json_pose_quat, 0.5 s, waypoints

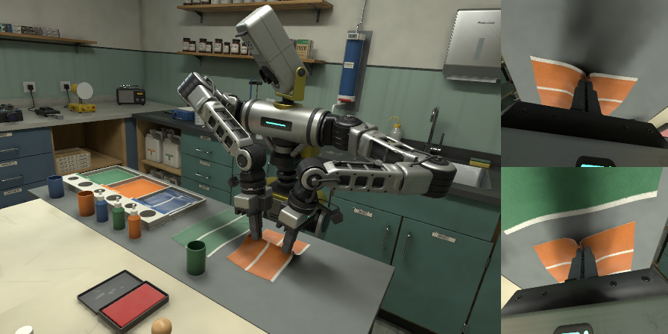R 383 123 33, 1 17 -98, -100 3 0, 3. L 384 216 34, 0 -18 -98, 100 -3 0, 2. Base. Camera 1024 499 466, -80 -51 -31, -56 83 7
{"right": {"position": [0.383, 0.123, 0.033], "rotation": [0.063, -0.693, 0.715, 0.061], "gripper": 0.003}, "left": {"position": [0.384, 0.216, 0.034], "rotation": [0.064, 0.716, 0.692, -0.063], "gripper": 0.002}, "base": [0.000, 0.000, 0.000]}

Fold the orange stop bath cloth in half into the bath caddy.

{"right": {"position": [0.382, 0.122, 0.081], "rotation": [0.062, -0.694, 0.715, 0.059], "gripper": 0.000}, "left": {"position": [0.384, 0.216, 0.082], "rotation": [0.063, 0.715, 0.694, -0.064], "gripper": 0.000}}
